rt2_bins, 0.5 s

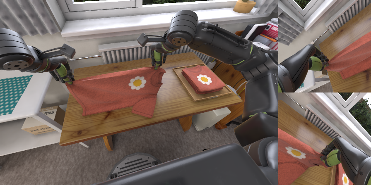R 470 -189 198, 2 0 -100, 100 -2 2, 0, tips 15 32 124, 21 47 125, 5 48 126, -12 47 122, -28 49 109. L 464 177 199, 2 1 -100, -100 1 -2, 0, tips 15 -39 125, 22 -52 126, 3 -48 125, -12 -47 122, -28 -49 109. Base. Head -14 52. Camera 95 -19 508, 60 -15 -78, -25 -97 0

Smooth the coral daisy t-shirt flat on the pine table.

0 142 126 115 128 128 128 255 128 128 128 128 128 128 128 128 128 128 128 128 128 128 128 144 129 116 128 128 128 255 128 128 128 128 128 128 128 128 128 128 128 128 128 128 128 128 128 128 128 128
